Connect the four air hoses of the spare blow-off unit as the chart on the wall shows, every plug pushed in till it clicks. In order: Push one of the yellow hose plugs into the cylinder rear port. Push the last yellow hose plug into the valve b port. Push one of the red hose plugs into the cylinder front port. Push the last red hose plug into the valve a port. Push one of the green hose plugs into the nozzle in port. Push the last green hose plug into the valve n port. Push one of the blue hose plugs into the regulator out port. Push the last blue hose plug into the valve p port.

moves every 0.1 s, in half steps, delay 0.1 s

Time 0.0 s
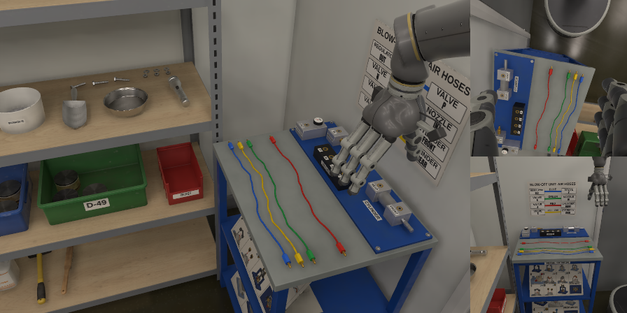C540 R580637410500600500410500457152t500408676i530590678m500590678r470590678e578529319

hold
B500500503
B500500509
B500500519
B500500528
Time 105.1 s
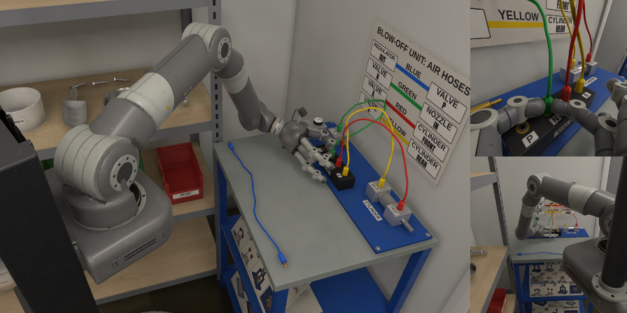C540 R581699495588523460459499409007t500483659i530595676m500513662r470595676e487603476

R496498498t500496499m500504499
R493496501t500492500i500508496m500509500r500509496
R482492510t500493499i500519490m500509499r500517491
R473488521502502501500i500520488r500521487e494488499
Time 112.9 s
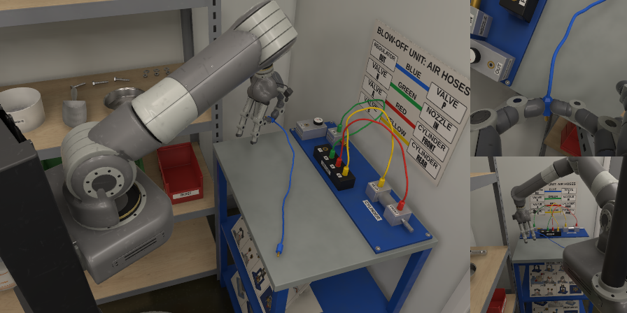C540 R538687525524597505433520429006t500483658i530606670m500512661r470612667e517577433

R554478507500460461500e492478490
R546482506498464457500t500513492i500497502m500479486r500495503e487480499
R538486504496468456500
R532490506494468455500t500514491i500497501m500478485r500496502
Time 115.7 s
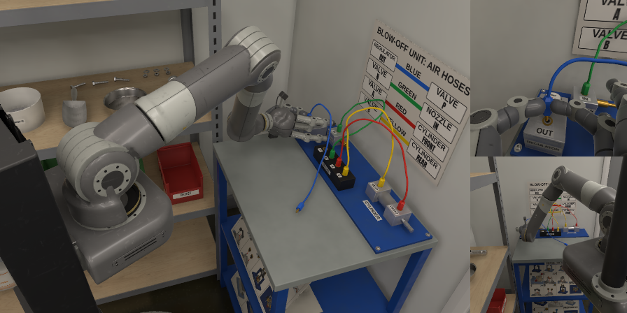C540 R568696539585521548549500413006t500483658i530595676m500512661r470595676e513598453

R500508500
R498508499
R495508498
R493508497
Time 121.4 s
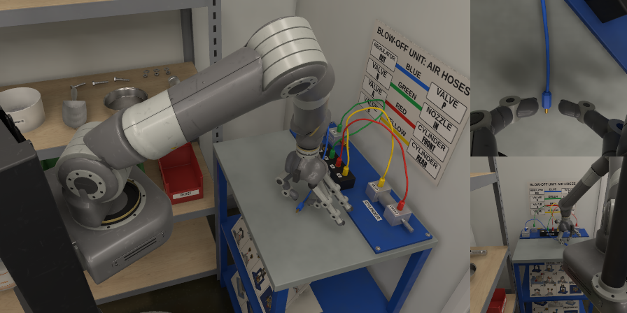C540 R553712454504600497584495446027t500474658i530625657m500524660r470624657e524571394

R500518500
R502512501
R502506501
hold
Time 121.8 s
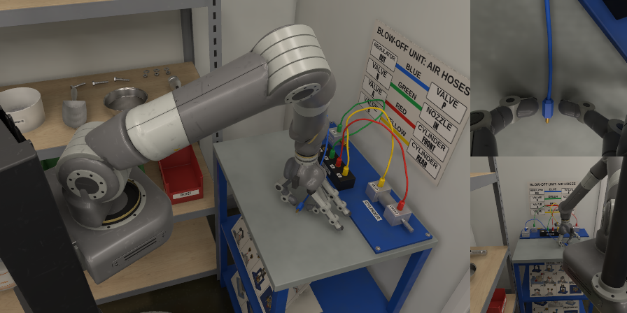C540 R553715454504600497584495446027t500474657i530625657m500524660r470624657e525573394

Rt500500501
hold
Rt500503501m500496500
Rt500504501m500495500
Rm500495500
Rt500503500m500495500
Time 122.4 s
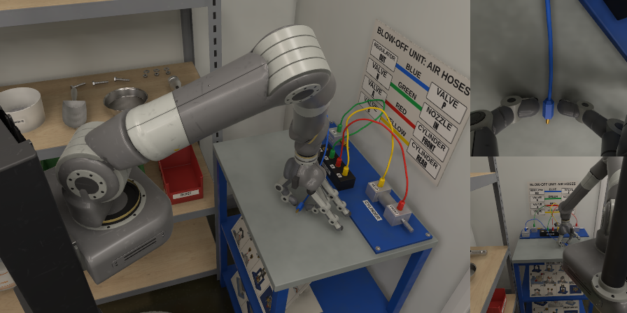C540 R553715454504600497584495446022t500476658i530625657m500521660r470624657e525573394

Rt500503500m500495500
Rt500503500m500495500
Rt500503500m500495500
Rt500500501m500499500
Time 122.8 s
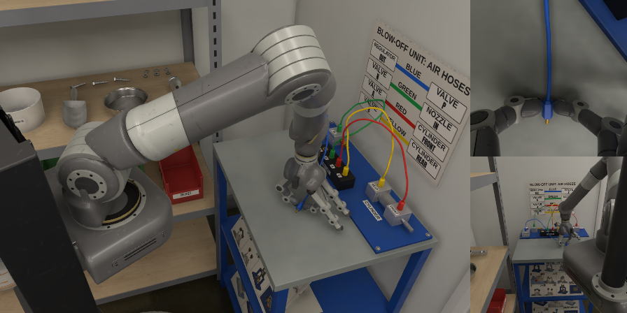C540 R553715454504600497584495446012t500480657i530625657m500515660r470624657e525573394

Rt500501499i500499501m500495497r500498502
Ri500498502r500496503
Rt500503499i500497503m500494498r500495504
Rm500495498r500496504
Ri500498502r500497502
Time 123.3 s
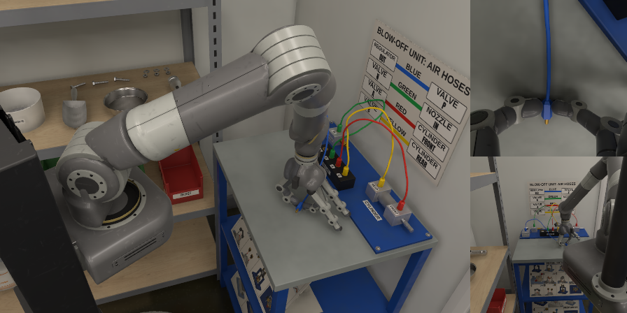C540 R553716454504600497584495446011t500480657i530623659m500514660r470620660e525573394

R500496500
R500492500r500498501
R500490500
R499488497t500503499m500496499
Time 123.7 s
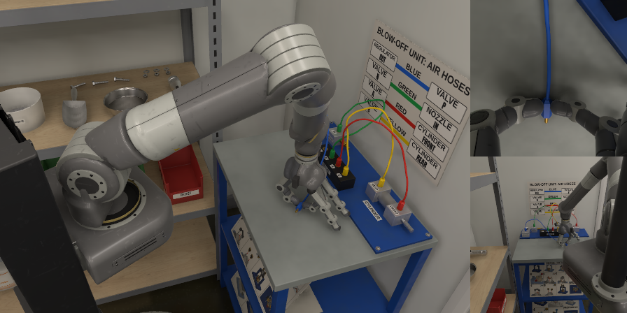C540 R553715454504600497584495446008t500481657i530621661m500512659r470617663e525573394

R501486498t500504498i500499500r500499501
R501488498m500494498r500498502
R500492500t500505498i500499500m500493497
Rt500505498m500492496r500498502
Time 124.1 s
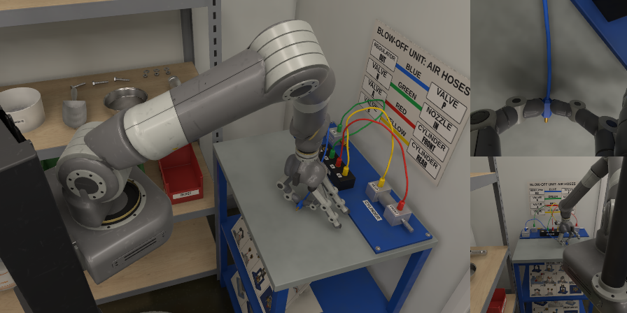C540 R554712453505600497584495446007t500482657i530617664m500512660r470617663e524571393

Rt500506497i500504497m500491495r500498502
Rt500507497i500504497m500490495r500497502
Rr500498501
R502494501i500501499m500488494
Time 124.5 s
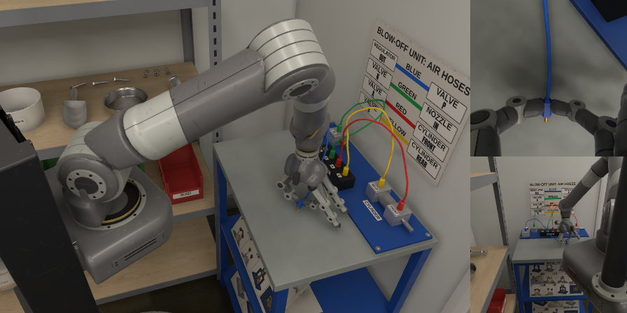C540 R553712453504600497584495446007t500482657i530616664m500512660r470614666e524571393

R502484501t500508496m500487493r500498501
R502466501
R501450503501502498500t500509495i500497502m500486492r500497502
R503430512503508488500
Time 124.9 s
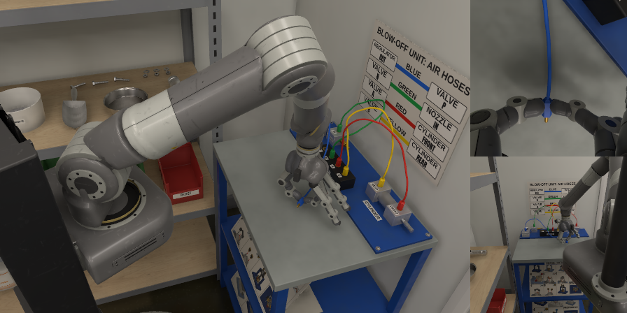C540 R554708454505600497584495446006t500482658i530617664m500512661r470611667e522568392

R505418527506516478500i500496503m500484491r500497502
R510428546503520469500t500510494i500495503m500484490
R516444560503522460500
R516462562504522458500t500511494i500496502m500482489r500498501
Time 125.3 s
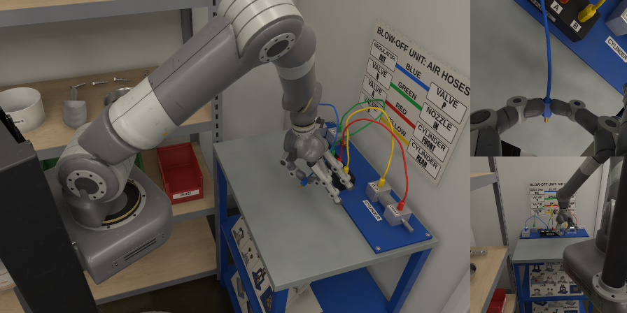C540 R556690461524597499574481436006t500482658i530611668m500512661r470609669e507551403

R512476552504518458500i500496503r500497502
R510484544504516458500t500512493i500496503m500481488e465494581
R510490540503516460500
R511494538504516458500m500480487r500498501
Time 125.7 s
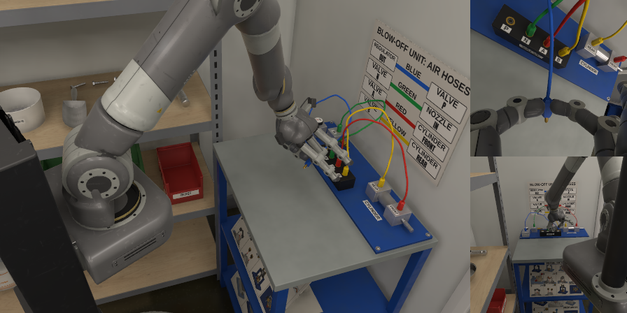C540 R559685471549587497558465426006t500483658i530607670m500512661r470606670e500548417

R510494540506516454500
R510494544507518451500t500513492i500499500m500478486r500497502
R512494550512520450500
R513496552516522450500t500514491i500498501m500477484r500497502
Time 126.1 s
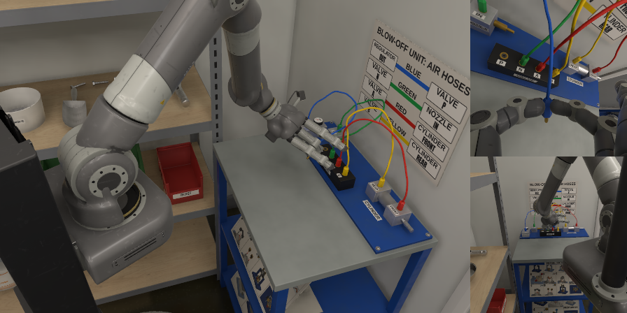C540 R562683480574567492533453418006t500483658i530605671m500512661r470604672e497554434

R518500552522524453500t500515491i500496502e490574594
R523502555528526458500m500476483r500498501e492578584
R526506554532530464500i500496502m500475483
R526510549534532469500
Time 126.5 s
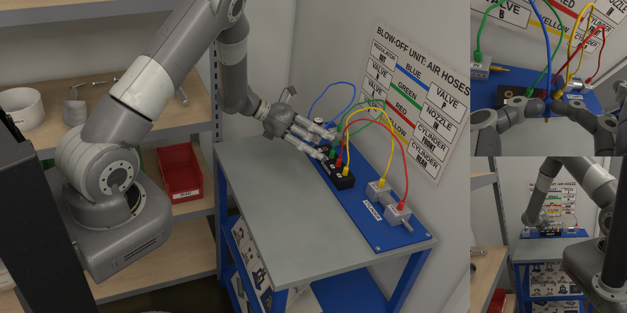C540 R567681493591538484498466406006t500483658i530601673m500512661r470601674e493572458

R525514542532532473500t500516489i500497501m500474481r500497501
R524516533527530475500
R523516526521526474500t500517489i500497501m500473480r500497501
R522516519513520477500i500498501r500497501
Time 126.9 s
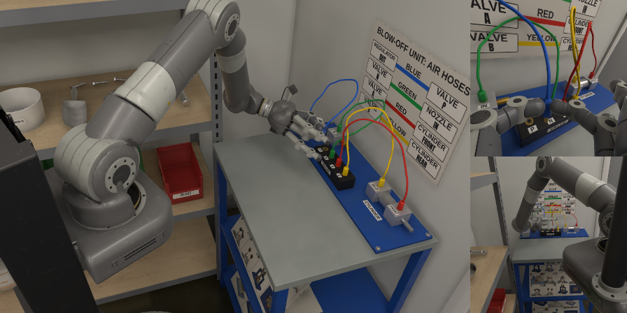C540 R572684501592526471473489404006t500483658i530598674m500512661r470598675e491585467

R522518514507514484500
R524522511
R519520506i500498501r500499501
R510510502
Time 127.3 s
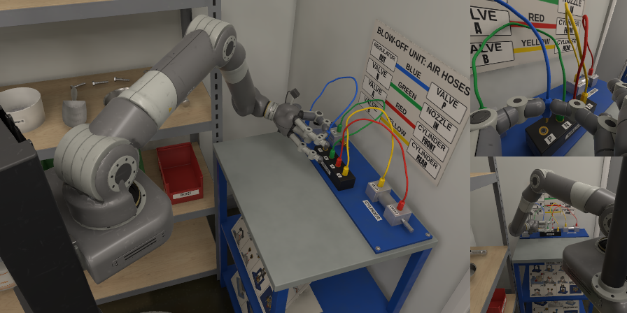C540 R578688505591517461461500408006t500483658i530596675m500512661r470596676e490601474

hold
hold
hold
R501516498
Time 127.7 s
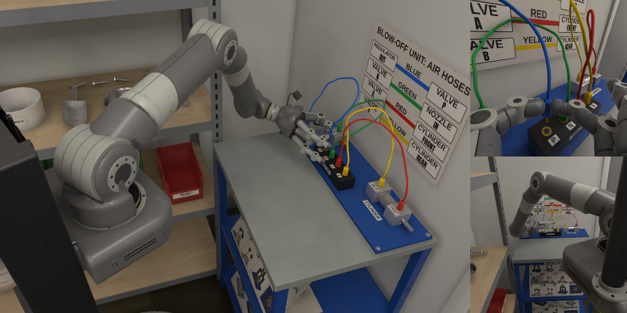C540 R579689505591517462461500408006t500483658i530595676m500512661r470595676e491601473

R502530496e508526502
R501528498e509524500
R501518498
R499514497
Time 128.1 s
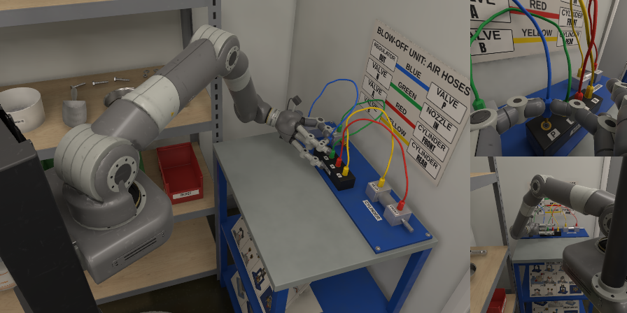C540 R579694505591517462461500408006t500483658i530595676m500512661r470595676e492606474

R500512500
R500510500
R498508499
R496508500
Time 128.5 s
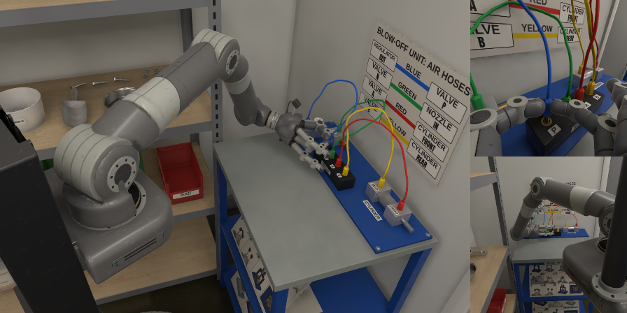C540 R579696505591517462461500408006t500483658i530595676m500512661r470595676e492607474

R495510502
R492510503
R490510502
R490508502
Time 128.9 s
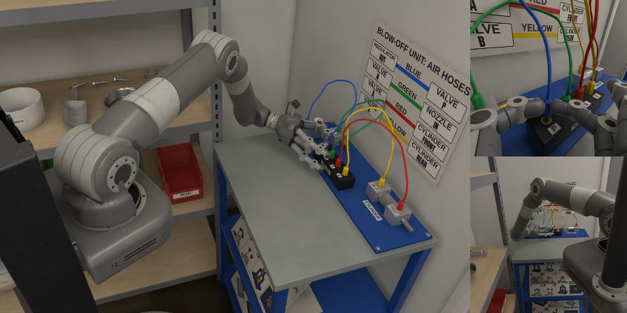C540 R579696505591517462461500408006t500483658i530595676m500512661r470595676e491608474

hold
hold
hold
R489512504501500503500
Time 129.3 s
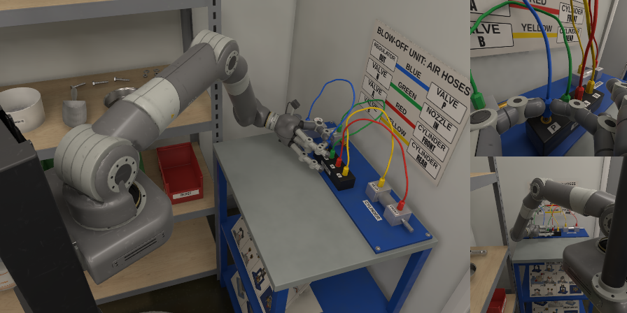C540 R578696505591517462461500408006t500483658i530595676m500512661r470595676e491608474

R487516505502500505500
R487516505503500508500
R488522503504500511500m500472479
R490524502504498511500
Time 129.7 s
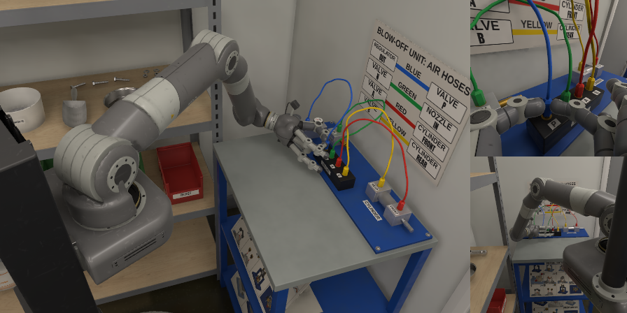C540 R578698505590519462461500408006t500483658i530595676m500512661r470595676e492608474

R490524502
R490520502501500507500
hold
hold
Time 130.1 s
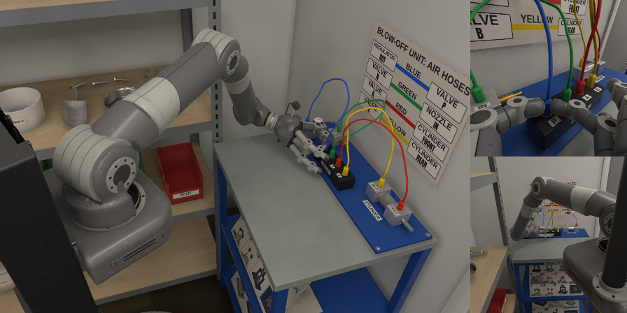C540 R578699505590522463462500408006t500483658i530595676m500512661r470595676e492607474

hold
R493512501t500514492m500478485
R496506500t500505498m500492496
R496502500t500499500m500501500
R497500501t500498500m500502500
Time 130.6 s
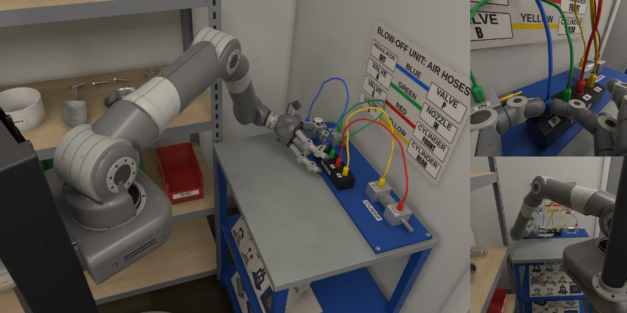C540 R578699505590523463462500408006t500482659i530595676m500512661r470595676e492606473

R497500501t500496500m500504500
R494498499t500495500m500504500
R483494494t500489500i500514493m500512499r500514492
R474484486t500483500i500517491m500519499r500519489
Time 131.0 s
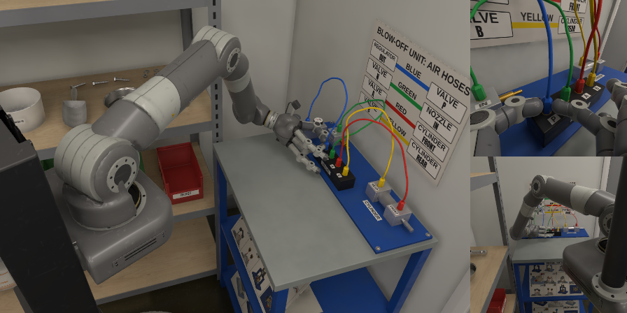C540 R576699505590524463462500408015t500478659i530595676m500516661r470595676e492604473

R467472472500490504500t500485501i500517490m500518501r500520488
R465462457502482510500i500516489m500512501r500517488e502400466
R464452448502476514500t500496500i500513490r500511491
R464450448501474516500i500510492r500507494
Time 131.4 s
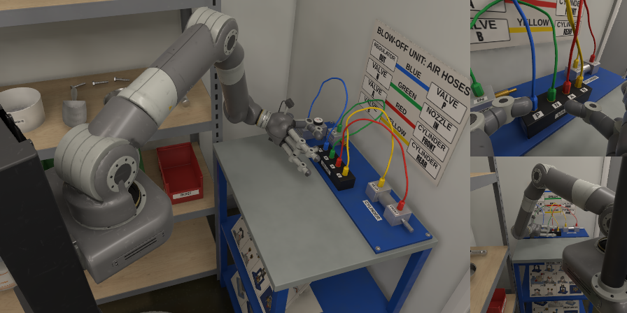C540 R569692498592529473472499404048t500463659i530617663m500535662r470619662e491584467

R459452450501472516500r500504497
R450448451501470516500
R445446453501470518500e484396416
R448452461501474516500e482412419
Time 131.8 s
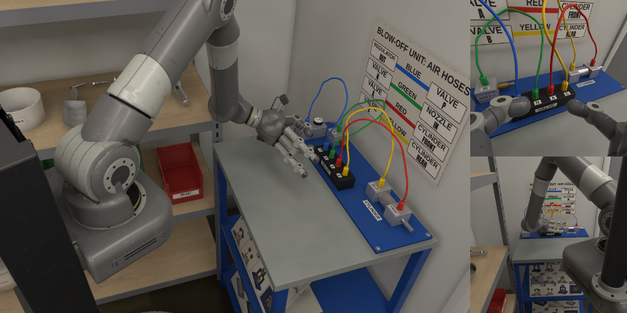C540 R560682489592539492492498400050t500462659i530624657m500536662r470625657e489565455

R458460472502478514500e479430431
R466470482501484512500e478448446
R474478486501488507500
R486488492
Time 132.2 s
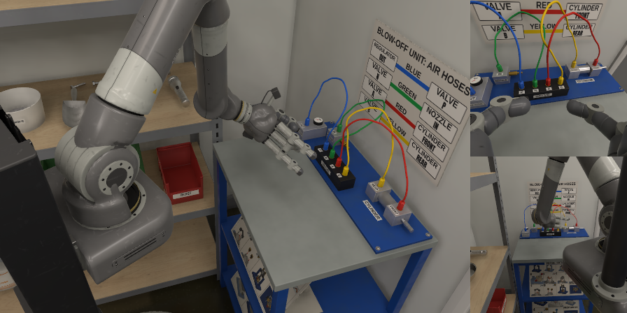C540 R550673482587549509510500401050t500462659i530624657m500536662r470624657e485548439

R496496498499498502500
hold
hold
hold
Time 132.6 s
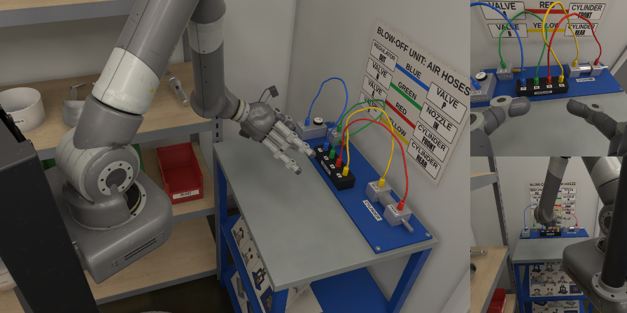C540 R548672481586550511513500401050t500462659i530624657m500536662r470624657e483546437

hold
hold
hold
hold
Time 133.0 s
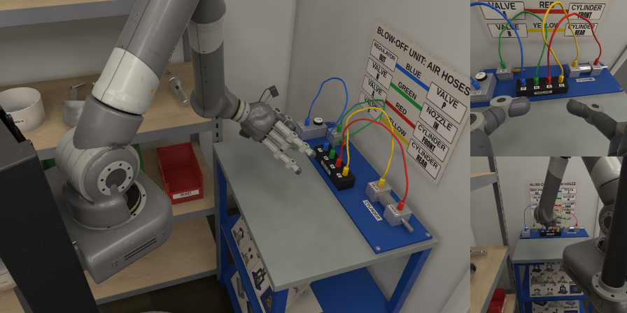C540 R548672481586550511513500401050t500462659i530624657m500536662r470624657e483546437

hold
hold
hold
hold
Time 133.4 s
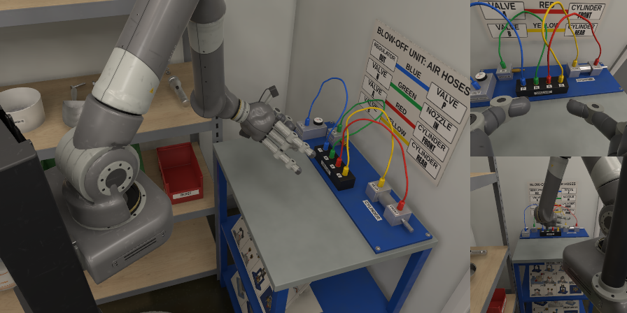C540 R548672481586550511513500401050t500462659i530624657m500536662r470624657e483546437

done
